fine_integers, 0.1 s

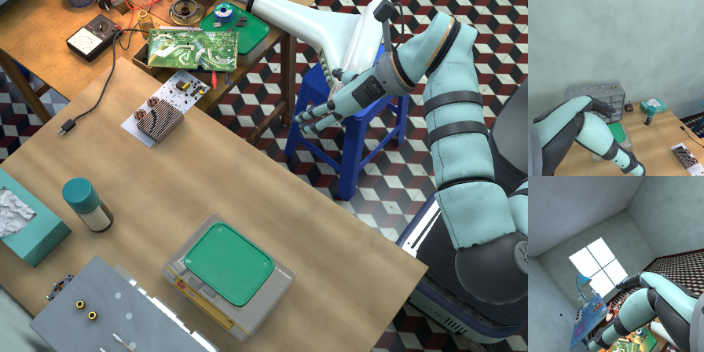R 447 79 579, 76 64 -12, 65 -76 3, 81, tips 13 -10 103, 18 89 104, 3 89 105. L 379 422 531, 71 -6 -70, 4 -99 13, 81, tips 13 10 103, 18 -89 104, 3 -89 105. Camera 111 849 1254, 31 -33 -89, -78 -63 -4
44661,7946,57891,-19319,-7448,-17305,8060,1261,-1024,10333,1783,8898,10428,339,8946,10526,37883,42207,53112,28052,1347,11606,8060,1270,1025,10334,1784,-8897,10428,342,-8946,10526

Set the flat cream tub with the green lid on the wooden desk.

44615,7935,58015,-19308,-7442,-17316,8060,1259,-1023,10334,1784,8896,10429,337,8944,10527,37888,42187,53136,27952,1502,11726,8060,1269,1025,10334,1784,-8896,10429,342,-8945,10527
